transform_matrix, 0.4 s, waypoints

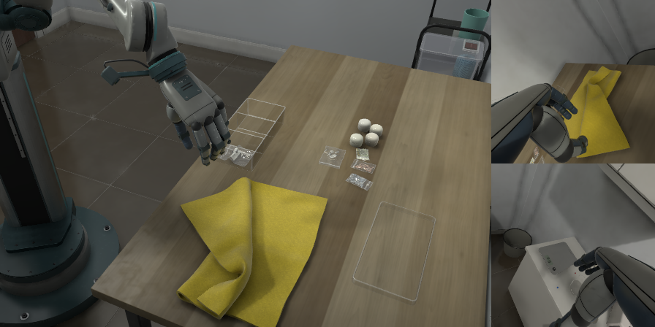R 499 0 353, 0 0 -100, 98 -17 0, 93, tips 15 -10 122, 21 103 119, 4 105 123, -13 105 119, -28 101 98. L 588 529 151, -4 12 -99, -86 -50 -3, 40, tips 15 -20 122, 21 -75 123, 4 -75 123, -13 -76 120, -28 -77 107. Camera 1244 466 658, -75 17 -63, 21 98 1
right matrix: 0.175 0.985 -0.001 0.499 0.985 -0.175 0.001 0.000 0.001 -0.001 -1.000 0.353; gripper: 0.093; thumb: 0.015 -0.010 0.122; index: 0.021 0.103 0.119; middle: 0.004 0.105 0.123; ring: -0.013 0.105 0.119; little: -0.028 0.101 0.098
left matrix: 0.503 -0.863 -0.038 0.588 -0.856 -0.504 0.116 0.529 -0.119 -0.026 -0.993 0.151; gripper: 0.040; thumb: 0.015 -0.020 0.122; index: 0.021 -0.075 0.123; middle: 0.004 -0.075 0.123; ring: -0.013 -0.076 0.120; little: -0.028 -0.077 0.107

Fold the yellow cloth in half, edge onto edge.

right matrix: 0.174 0.985 0.000 0.499 0.985 -0.174 0.001 0.000 0.001 0.000 -1.000 0.354
left matrix: 0.495 -0.868 -0.039 0.588 -0.861 -0.496 0.114 0.529 -0.118 -0.023 -0.993 0.142; gripper: 0.031; thumb: 0.016 -0.031 0.120; index: 0.021 -0.071 0.123; middle: 0.004 -0.072 0.122; ring: -0.013 -0.073 0.120; little: -0.028 -0.075 0.107
